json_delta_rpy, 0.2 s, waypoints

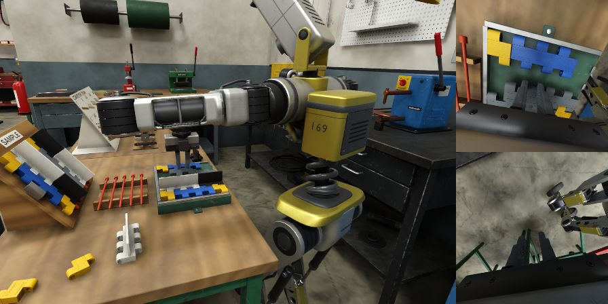R 291 -215 153, 0 0 -100, -91 41 0, 28. L 320 273 59, 0 -1 -100, -35 -94 1, 19. Base. Camera -410 651 412, 74 -58 -34, -61 -79 2

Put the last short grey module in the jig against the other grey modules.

{"left": {"position": {"x": 1.0, "y": -0.2, "z": -1.0}, "grip": 0.00}}
